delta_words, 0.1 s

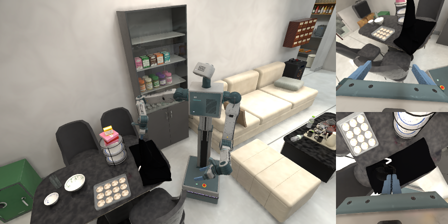R -320 1028 1165, -24 97 -1, -5 -1 100, 2. L 140 1063 775, -79 56 23, 45 29 85, 110. Camera 2162, -4 55 83, 100 8 0

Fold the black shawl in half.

R away 1 tipaway 0 close 1 L right 0 tipaway 0
